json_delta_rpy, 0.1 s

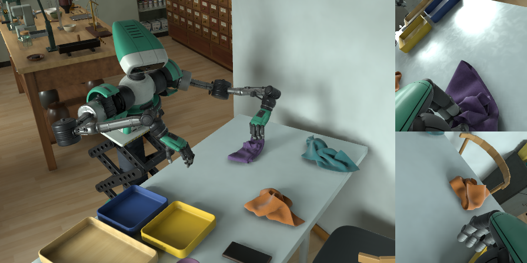R 543 -260 175, 0 0 -100, 91 42 0, 60, tips 15 9 124, 21 84 126, 4 84 125, -13 85 122, -27 87 109. L 611 233 71, 0 0 -100, 12 99 0, 0, tips 14 -48 121, 16 -61 126, 3 -57 126, -13 -50 122, -28 -53 109. Base. Camera 1501 -1344 1075, -55 69 -47, 80 59 -6

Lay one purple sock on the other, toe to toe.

{"left": {"position": {"x": -0.6, "y": -3.8, "z": 4.3}, "rotation": {"roll": -0.2, "pitch": 0.1, "yaw": -0.2}}}
